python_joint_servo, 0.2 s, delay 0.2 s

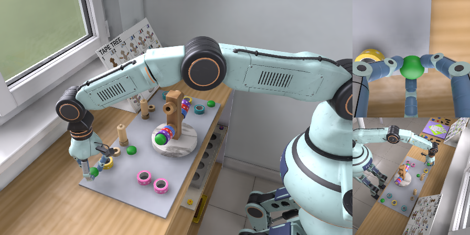R joints -23 65 42 0 65 -35, 607 286 53, -2 6 -100, 54 84 4, 28, tips 0 -21 146, 20 11 146, -19 11 146. Torso joints 255. Base. Camera 147 674 708, 31 -71 -63, -92 -40 -1
arm.servo_j([-0.400, 1.142, 0.729, 0.001, 1.128, -0.609])
arm.gripper.move(0.028)
arm.move_thumb(0.000, -0.021, 0.146)
arm.move_index(0.020, 0.011, 0.146)
arm.move_middle(-0.019, 0.011, 0.146)
torso.move(0.255)
base.move(0.000, 0.000, 0.000)

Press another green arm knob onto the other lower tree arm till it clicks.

arm.servo_j([-0.229, 0.917, 1.022, 0.298, 1.080, -0.839])
arm.gripper.move(0.013)
arm.move_thumb(0.000, 0.006, 0.130)
arm.move_index(-0.016, -0.009, 0.118)
arm.move_middle(0.016, -0.009, 0.119)
